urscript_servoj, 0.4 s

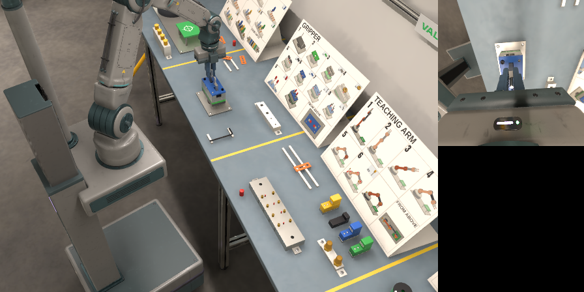R joints -28 24 -18 109 9 48 108, 514 110 126, 0 -2 -100, 98 -21 0, 9. Torso joints 526. Base. Camera -222 -993 1160, 39 55 -74, 82 -58 0
servoj([-0.4962, 0.4270, -0.3118, 1.9069, 0.1492, 0.8397, 1.8873])
rq_move(234)
set_torso([0.526])
set_base([0.000, 0.000, 0.0000])

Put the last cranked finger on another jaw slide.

servoj([-0.4924, 0.4422, -0.3082, 1.9156, 0.1553, 0.8179, 1.8820])
rq_move(254)
set_base([0.000, 0.000, 0.0001])
